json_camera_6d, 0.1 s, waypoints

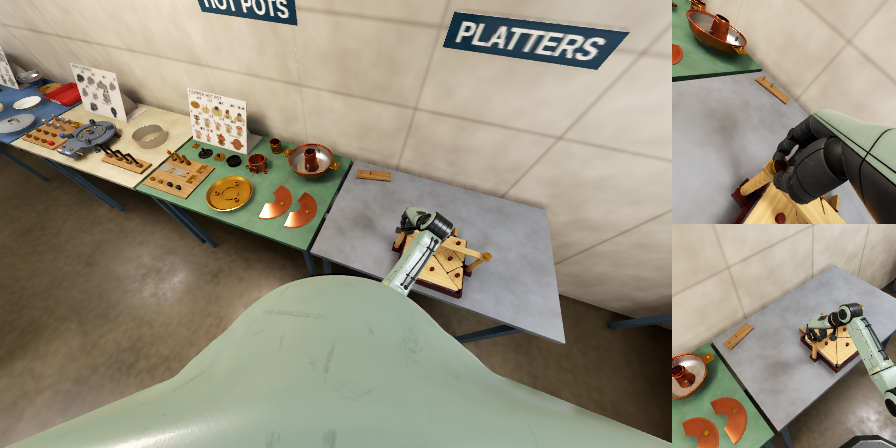R 291 25 924, 0 53 85, 11 -84 53, 0, tips 18 47 147, 32 77 151, 7 56 142, -13 50 69. Base. Camera 1792, 0 -54 -84
{"arm": {"position": [0.291, 0.025, 0.924], "rotation": [-0.993, -0.097, 0.060, 0.114, -0.841, 0.528], "gripper": 0.000, "thumb": [0.018, 0.047, 0.147], "index": [0.032, 0.077, 0.151], "middle": [0.007, 0.056, 0.142], "ring": [-0.013, 0.050, 0.069]}, "base": [0.000, 0.000, 0.000]}

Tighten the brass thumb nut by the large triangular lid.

{"arm": {"position": [0.288, 0.023, 0.927], "rotation": [-0.958, -0.241, 0.153, 0.285, -0.810, 0.513], "gripper": 0.000, "thumb": [0.024, 0.078, 0.133], "index": [0.028, 0.056, 0.144], "middle": [0.008, 0.058, 0.144], "ring": [-0.013, 0.051, 0.068]}, "base": [0.000, 0.000, 0.001]}
